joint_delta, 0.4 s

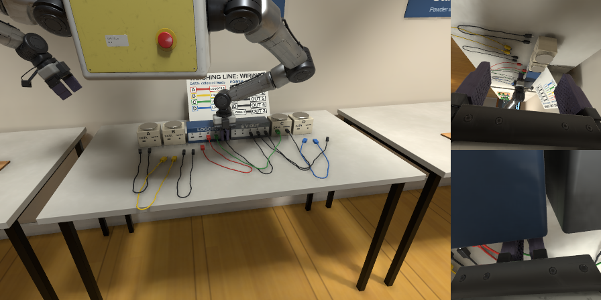R joints 53 41 -103 108 49 -67 69, 354 -177 780, 0 -1 -100, 18 -98 1, 12. L joints 39 111 -76 140 105 -38 -66, 223 384 1029, 8 -46 -88, 99 17 0, 94. Torso joints 431. Base. Camera -706 -210 1270, 88 3 -47, 2 -100 -2

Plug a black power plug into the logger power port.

R503494504489508501492488 L501500501499501499499500 B500500500
